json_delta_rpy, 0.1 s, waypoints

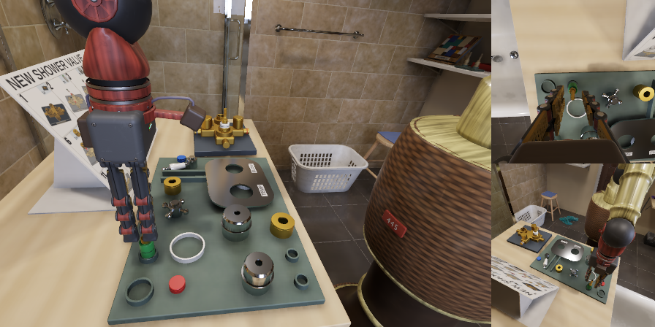R 701 7 98, 1 -1 -100, -7 -100 1, 34. Camera 631 310 372, -23 -83 -51, -97 22 8

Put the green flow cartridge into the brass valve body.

{"arm": {"position": {"x": 0.0, "y": -0.1, "z": -3.7}, "grip": 0.28}}
